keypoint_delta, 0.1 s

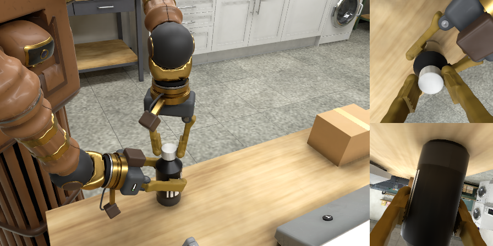R -9 451 462, 81 42 40, -44 0 90, 52. L -15 378 462, 0 100 0, -99 0 10, 29. Camera 521, 2 57 82, 100 -4 0

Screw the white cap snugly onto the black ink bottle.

R500500500496500509504500491 L499506500531500498473500499
